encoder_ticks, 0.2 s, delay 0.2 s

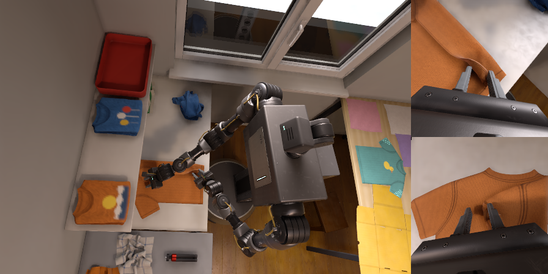R joints 23 -8 -34 60 12 -52 13, 610 -13 27, 53 11 -84, 20 -98 0, 36. L joints 3 16 -60 100 -10 -45 14, 317 -55 27, 33 -58 -75, -87 -49 -1, 36. Torso joints 855. Base. Camera 489 202 1434, -16 -32 -93, -99 8 14
2307,1952,1661,2729,2182,1451,2199,36,2080,2225,1361,3181,1939,1538,2206,36,855,0,0,2048

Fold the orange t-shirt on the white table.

2314,1963,1623,2763,2144,1413,2238,36,2076,2258,1390,3235,1903,1494,2254,36,855,0,0,2048
